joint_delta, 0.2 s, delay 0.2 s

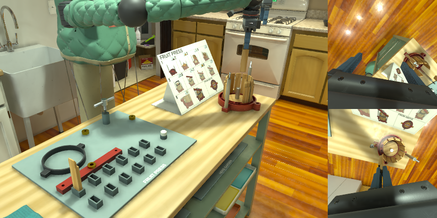R joints 97 13 -88 71 -85 95 -151, 905 82 313, 0 0 -100, -49 87 0, 5. L joints 98 61 -82 91 93 -104 61, 810 493 362, 0 0 -100, 51 -86 0, 110. Torso joints 699. Base. Camera 1397 -1096 615, -57 69 -45, 77 63 0

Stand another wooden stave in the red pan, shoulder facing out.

R438506471519455437510495 L500501500500500501499500 B500500500
